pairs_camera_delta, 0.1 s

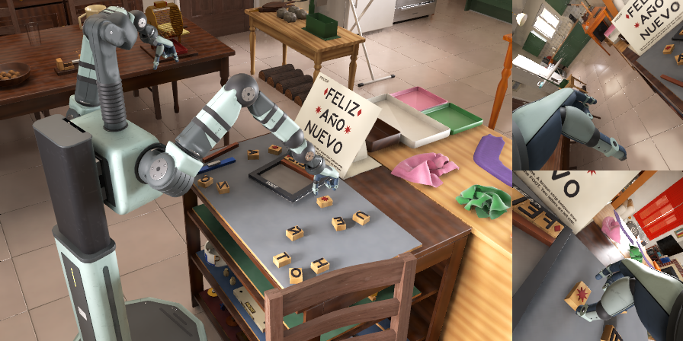R 225 63 1783, -1 83 56, 92 -21 33, 37, tips 12 5 105, 13 73 105, 6 37 62, -8 34 55. L -324 -388 1982, -1 83 55, -70 39 -59, 60, tips 13 11 103, 13 -88 104, 5 -37 62, -8 -34 55. Base. Camera 1108, 0 -83 -55

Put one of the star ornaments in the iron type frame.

R: position x=+0 y=+6 z=+3 rotation rx=+0.1 ry=-0.1 rz=-0.1 grip=+1 thumb thumb_x=+0 thumb_y=+0 thumb_z=+0 index index_x=+0 index_y=+0 index_z=+0 middle middle_x=+0 middle_y=+0 middle_z=+0 ring ring_x=+0 ring_y=+0 ring_z=+0 | L: position x=+0 y=+0 z=+0 grip=+1 thumb thumb_x=+0 thumb_y=+0 thumb_z=+0 index index_x=+0 index_y=-1 index_z=+0 middle middle_x=+0 middle_y=+0 middle_z=+0 ring ring_x=+0 ring_y=+0 ring_z=+0 | base forward=+0 left=+0 turn_left=+0.0
